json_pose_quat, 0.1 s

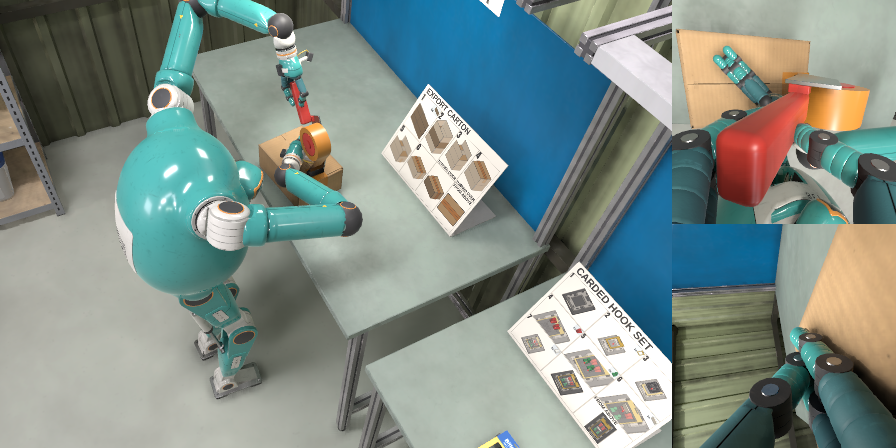R 422 181 133, 60 77 -21, -12 -17 -98, 0, tips 0 21 144, 12 13 156, -12 15 157. L 384 141 329, 11 -31 -94, 16 -93 33, 15, tips 0 15 143, 12 -18 147, -12 -18 147. Base. Camera -227 -1187 1571, 32 54 -78, 89 -44 6
{"right": {"position": [0.422, 0.181, 0.133], "rotation": [0.595, -0.735, 0.249, -0.208], "gripper": 0.000, "thumb": [0.000, 0.021, 0.144], "index": [0.012, 0.013, 0.156], "middle": [-0.012, 0.015, 0.157]}, "left": {"position": [0.384, 0.141, 0.329], "rotation": [0.162, 0.982, 0.086, 0.042], "gripper": 0.015, "thumb": [0.000, 0.015, 0.143], "index": [0.012, -0.018, 0.147], "middle": [-0.012, -0.018, 0.147]}, "base": [0.000, 0.000, 0.000]}

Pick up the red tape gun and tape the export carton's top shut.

{"right": {"position": [0.408, 0.191, 0.152], "rotation": [0.605, -0.744, 0.219, -0.181], "thumb": [0.000, 0.039, 0.131], "index": [0.012, 0.009, 0.155], "middle": [-0.012, 0.010, 0.156]}, "left": {"position": [0.384, 0.144, 0.326], "rotation": [0.155, 0.983, 0.086, 0.042], "gripper": 0.001, "thumb": [0.000, -0.011, 0.131], "index": [0.012, 0.012, 0.131], "middle": [-0.012, 0.012, 0.132]}}
